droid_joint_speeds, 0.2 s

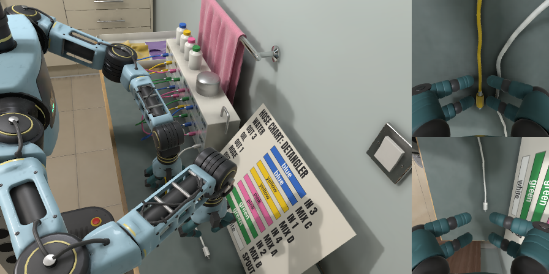R joints 75 82 -76 111 88 -90 29, 417 -384 910, 0 0 -100, 100 0 0, 24, tips 19 -20 109, 19 20 109, -19 20 109, -19 -20 109. L joints 72 -16 -95 63 74 -84 -108, 389 -156 796, 0 3 -100, 99 -16 0, 17, tips 19 17 109, 19 -17 109, -19 -17 109, -19 16 109. Torso joints 655. Base. Camera 224 -723 1590, 31 65 -69, 93 -34 10

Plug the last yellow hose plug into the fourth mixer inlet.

[0.00, 0.00, 0.00, 0.00, 0.00, 0.00, 0.00, 0.78, 0.000, 0.000, 0.000, 0.000, 0.000, 0.000, 0.000, 0.000, 0.000, 0.000, 0.000, 0.000, -0.05, 0.02, -0.02, -0.01, -0.03, 0.06, -0.01, 0.84, 0.000, 0.000, 0.000, 0.000, 0.000, 0.000, 0.000, 0.000, 0.000, 0.000, 0.000, 0.000, 0.000, 0.000, 0.000, 0.00]
